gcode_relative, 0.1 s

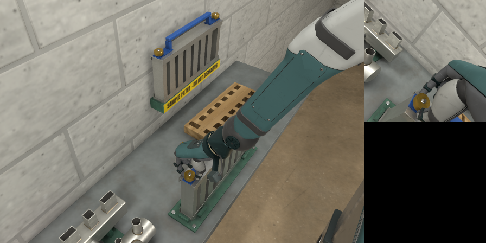R 73 -487 195, 0 0 -100, 0 -100 0, 10, tips 6 30 124, 18 65 126, 6 45 69. Base. Camera 500 -213 844, -61 -42 -67, -58 82 0

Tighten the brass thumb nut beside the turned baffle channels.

G91 G1 X0.0 Y0.0 Z0.0 A0.0 B0.0 C0.0 S13.8
M100 (thumb) 0.7 -2.5 0.1
M100 (index) -0.4 2.4 0.1
